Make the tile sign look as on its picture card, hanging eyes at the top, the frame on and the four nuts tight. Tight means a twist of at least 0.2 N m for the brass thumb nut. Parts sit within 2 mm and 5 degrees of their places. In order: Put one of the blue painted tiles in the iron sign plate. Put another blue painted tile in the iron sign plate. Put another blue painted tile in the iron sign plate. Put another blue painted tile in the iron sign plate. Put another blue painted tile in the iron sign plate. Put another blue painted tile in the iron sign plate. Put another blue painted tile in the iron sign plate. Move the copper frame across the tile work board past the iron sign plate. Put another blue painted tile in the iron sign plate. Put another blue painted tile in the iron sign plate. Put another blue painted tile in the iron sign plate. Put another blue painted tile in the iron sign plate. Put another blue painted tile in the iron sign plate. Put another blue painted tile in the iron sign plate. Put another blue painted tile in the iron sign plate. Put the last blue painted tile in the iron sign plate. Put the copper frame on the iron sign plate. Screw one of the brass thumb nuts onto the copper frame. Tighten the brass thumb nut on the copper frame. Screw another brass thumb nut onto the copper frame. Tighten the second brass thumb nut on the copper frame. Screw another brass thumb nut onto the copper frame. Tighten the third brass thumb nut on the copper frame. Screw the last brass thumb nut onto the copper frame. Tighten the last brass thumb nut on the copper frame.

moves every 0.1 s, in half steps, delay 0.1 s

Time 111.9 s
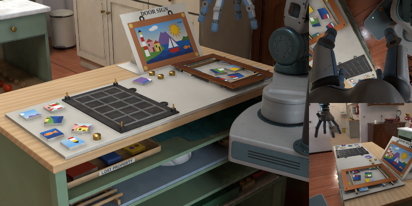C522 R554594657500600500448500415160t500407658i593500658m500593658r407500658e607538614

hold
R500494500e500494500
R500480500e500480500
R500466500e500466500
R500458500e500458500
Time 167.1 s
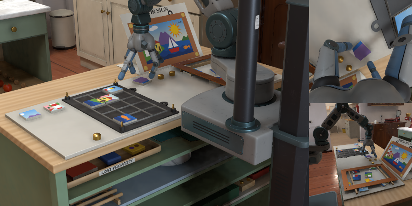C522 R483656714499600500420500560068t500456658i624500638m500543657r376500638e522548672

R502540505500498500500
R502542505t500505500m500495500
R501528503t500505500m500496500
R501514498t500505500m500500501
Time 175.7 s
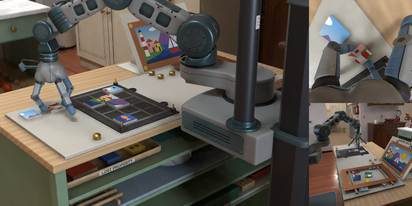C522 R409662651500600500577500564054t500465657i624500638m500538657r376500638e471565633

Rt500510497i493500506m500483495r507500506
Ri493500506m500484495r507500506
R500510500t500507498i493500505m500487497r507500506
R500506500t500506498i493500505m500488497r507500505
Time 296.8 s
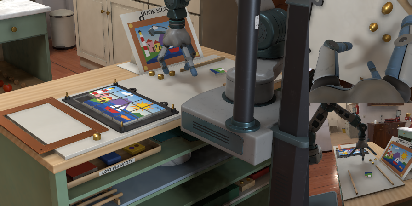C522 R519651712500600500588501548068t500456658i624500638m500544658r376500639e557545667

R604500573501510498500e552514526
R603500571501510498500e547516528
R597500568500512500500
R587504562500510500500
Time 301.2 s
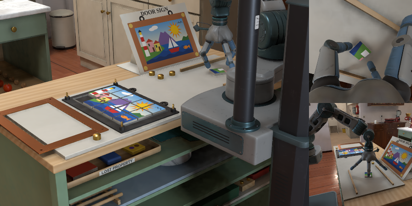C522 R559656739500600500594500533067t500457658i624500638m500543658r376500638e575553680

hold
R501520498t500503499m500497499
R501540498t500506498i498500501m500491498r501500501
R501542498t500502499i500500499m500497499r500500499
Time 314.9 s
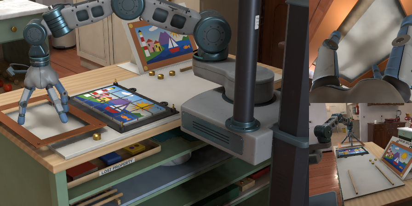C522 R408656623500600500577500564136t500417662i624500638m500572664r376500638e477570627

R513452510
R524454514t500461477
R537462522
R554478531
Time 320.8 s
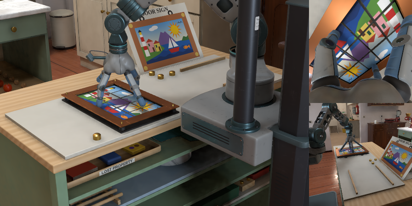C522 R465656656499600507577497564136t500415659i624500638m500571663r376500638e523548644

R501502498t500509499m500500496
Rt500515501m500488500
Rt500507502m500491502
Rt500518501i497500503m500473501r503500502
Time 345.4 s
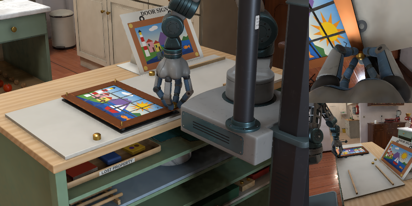C522 R510657640500600500594500465024t500479657i522500657m500522657r478500657e551533639

R500500500500586500500t500505497i492500496m500491496r508500496e510506496
R500500500500612500500t500508496i487500494m500486493r513500494
R501498498500620500500t500509496i487500494m500485493r513500494
R500498500500624500500
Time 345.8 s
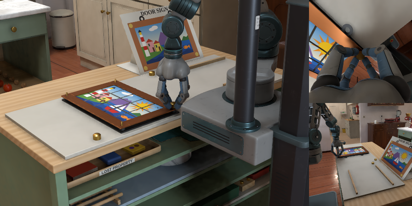C522 R510658640500600500556500417020t500481656i519500656m500519657r480500656e552534638

R500498500500624500500i488500494
R500498500500624500500
R500498500500624500500e511506494
R500498500500624500500
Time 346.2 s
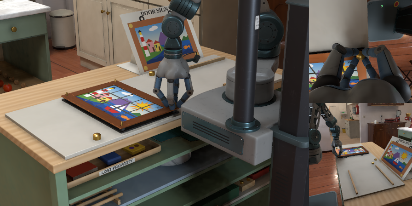C522 R510658640500600500470500405019t500481656i519500656m500519657r481500656e553534638

R500498500500624500500
R500498500500624500500
R500498500500626500500
R500498500500626500500
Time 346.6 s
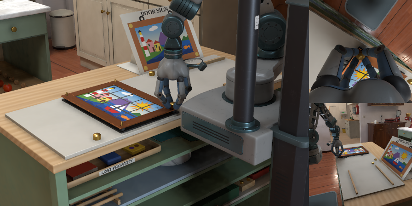C522 R510658640500600500407500464019t500481656i519500656m500519657r481500656e555535637

R500498500500624500500e510506491
R500498500500624500500
R500498500500624500500
R500498500500624500500
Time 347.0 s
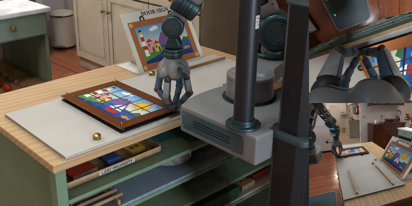C522 R510658640500600500414500551019t500481656i519500656m500519657r481500656e556537635

R500496500500624500500
R500498500499624502500e501498503
R500498500499624502500
R500496500500624500500
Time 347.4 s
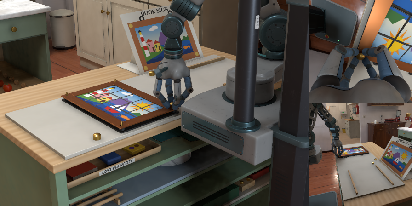C522 R510658640500600500486500599019t500481656i519500656m500519657r481500656e556537635

R500496500500624500500e499498502
R500496500500624500500
R500496500499624502500
R500496500499620502500
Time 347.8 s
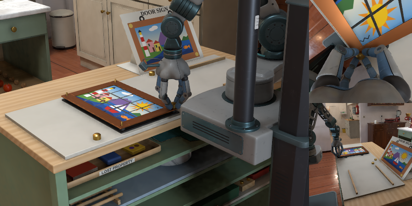C522 R510658640500600500569500573019t500481656i519500656m500519657r481500656e556537635

R500496500500608500500
R500496500500568500500
R500496500500526500500
hold
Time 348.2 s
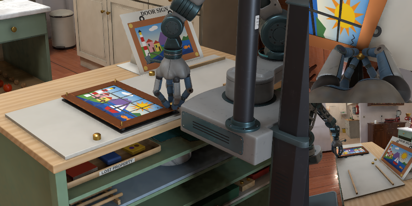C522 R510658640500600500598500519019t500481656i519500656m500519657r481500656e557538634

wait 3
R500494500
R500492500
hold
hold
Rt500504498i494500497m500493496r506500497
R500492500500492500500t500500499i501500500m500500499r500500499
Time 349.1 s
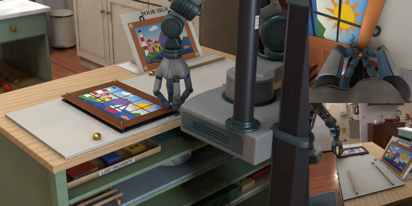C522 R510658640500600500598500519019t500481657i519500656m500519657r480500656e557538634

R500492500500456500500t500498500i502500500m500502500r498500500
R502494501500414500500t500496500i504500500m500504500r496500500
R502500501500388500500
R500502500500380500500r498500500
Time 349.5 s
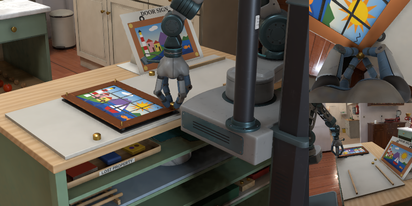C522 R510657640500600500582500557026t500478657i522500657m500523657r477500657e557537635

R501500498500376500500t500498500i502500500m500502500r498500500e497498501
R503500499500376500500t500498501i502500501r498500501
R502500501500376500500t500498501m500502500
R499500502500376500500i502500501
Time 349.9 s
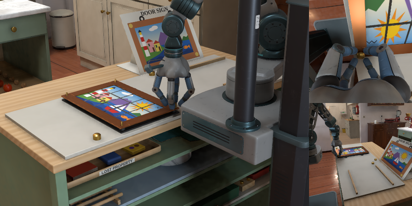C522 R511657640500600500508500600031t500475657i525500657m500525657r475500657e556536636

R498500499500376500500t500499500r499500500
R501500498500376500500
R500500500500376500500
R500500500500376500500e497498503
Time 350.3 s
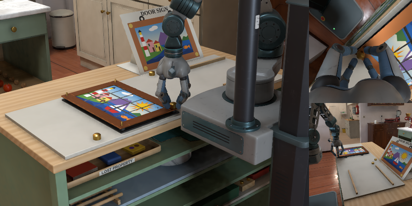C522 R510657640500600500427500568033t500474657i526500658m500526657r474500657e554534637

R500500500500376500500
R500500500502376501500
R500500500502376501500
R500500500501376498500
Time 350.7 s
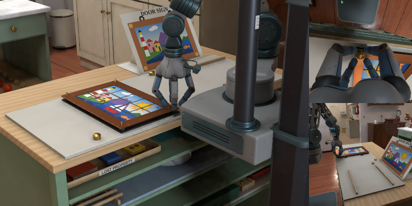C522 R510657640500600500401499485033t500474657i526500658m500526657r474500657e553534638

R500500500501376498500e496500500
R500500500500376500500e503506497
R502500501500376500500
R500500500502376501500
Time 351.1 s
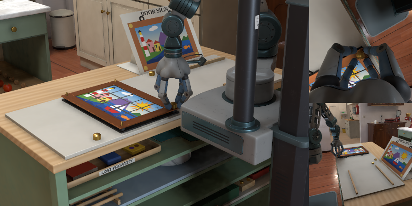C522 R510657640500600500450500413033t500474657i526500658m500526657r474500657e553534638

R497500501502376501500
R500500500500378500500e505504498
R502498501500378500500
R502500501500376500500
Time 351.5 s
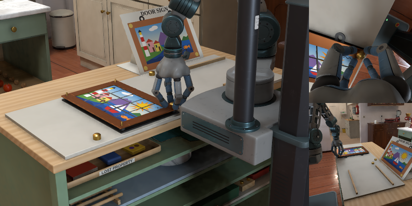C522 R510657640500600500536500407033t500474657i526500658m500526657r474500657e553533638

R498500499500380500500
R498500499500392500500
R500498500500434500500
R502500501500474500500
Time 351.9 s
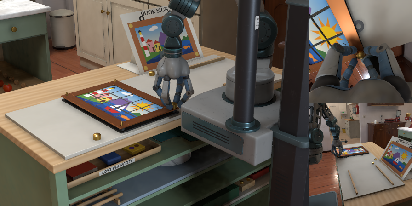C522 R510657640500600500592500462033t500474657i526500658m500526657r474500657e552533639

hold
R500500500
hold
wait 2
R500502500
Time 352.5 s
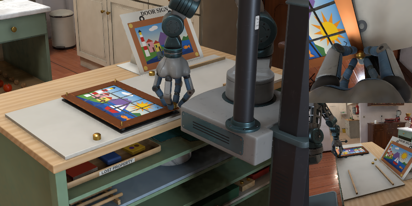C522 R510657640500600500594500466033t500474657i526500658m500526657r474500657e552533639

hold
R500502500
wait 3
Rt500505500i495500500m500496500r504500500
hold
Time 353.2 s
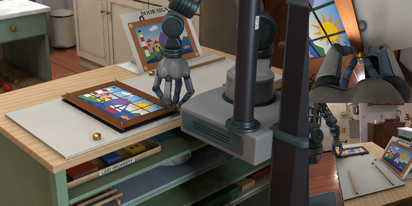C522 R510657640500600500594500466033t500474657i526500658m500526657r474500657e552533639

Rt500505500i495500500m500496500r504500500
R500500500500508500500t500504500i496500500m500496500r505500500
R500500500500546500500t500502499i496500498m500497499r503500499e506504496
R500500500500586500500t500505498i491500496m500492497r508500497
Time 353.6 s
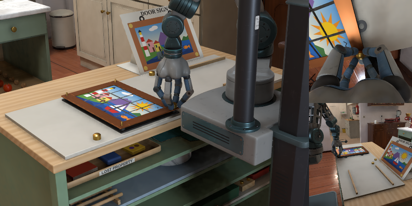C522 R510657640500600500593500464024t500479658i521500658m500522657r478500657e552533639

R501500498500612500500t500508496i486500493m500487494r512500494
R500500500500620500500m500487493r513500493
R500498500500624500500t500508496m500488494
R500498500500624500500i487500493e508506497
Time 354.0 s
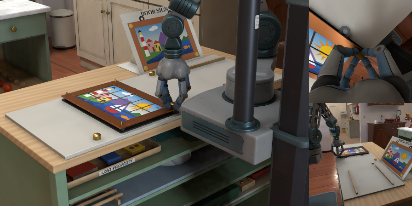C522 R510657640500600500546500411020t500481657i519500657m500520656r480500657e552534638

R498498499500624500500
R498498499500624500500
R498498499500624500500
R499498502500624500500
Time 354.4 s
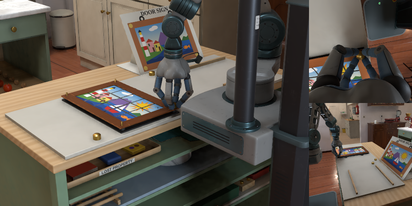C522 R510658640500600500459500409019t500481656i519500657m500520656r480500656e553535637

R499498502500624500500e511506494
R499498502500626500500
R500498500499626502500
R499498502500624500500
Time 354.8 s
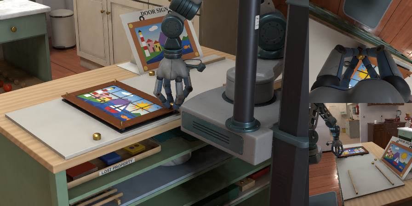C522 R510658640500600500403501475019t500481656i519500656m500520656r480500656e555536636

R499496502500624500500
R499498502500624500500e512506492
R499498502500624500500e508502497
R500496500500624500500
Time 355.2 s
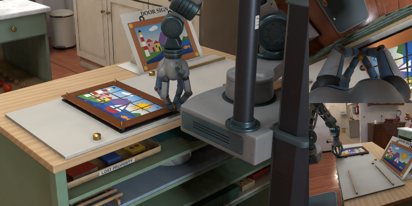C522 R510658640500600500420501560019t500481656i519500656m500519656r480500656e556537635

R500498500500624500500
R502496501502624501500
R502496501502624501500e503498499
R500498500500624500500
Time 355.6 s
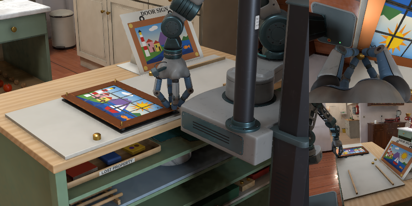C522 R510658640500600500497500600019t500481656i519500656m500520656r480500656e556537635

R500498500499624502500e498496504
R500496500499624502500
R500498500500620500500
R500496500500608500500
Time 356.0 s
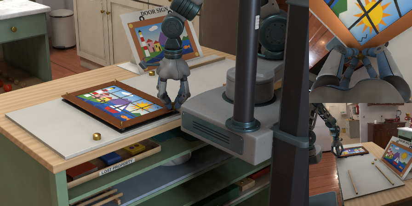C522 R510658640500600500576500565019t500481656i519500656m500520656r480500656e556537635

R500496500500568500500
R500498500500526500500
hold
hold
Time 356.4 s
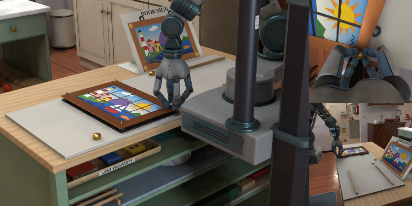C522 R510658640500600500598500518019t500481656i519500656m500520656r480500656e556537635

hold
hold
R500496500
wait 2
R501494498t500504498i494500497m500494497r506500497
R501494498500494500500t500499500i500500501m500501500r499500500
R500496500500466500500t500498500i502500500m500502500r498500500
R500496500500432500500t500496500i504500500m500504500r496500500
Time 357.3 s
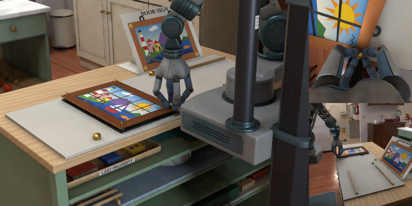C522 R510658640500600500598500520021t500480657i520500657m500520657r480500656e557537635

R500498500500402500500
R500500500500384500500r498500500e499498502
R502500501500378500500t500498500i502500500
R503500499500376500500i502500501m500502501r499500501
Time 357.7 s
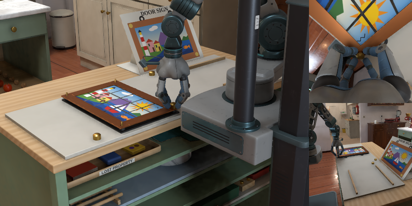C522 R510657640500600500566500575028t500476657i523500657m500524657r476500656e556536635

R500500500500376500500t500498501r498500501
R500500500501376498500
R500500500501376498500i501500500
R500500500500376500500
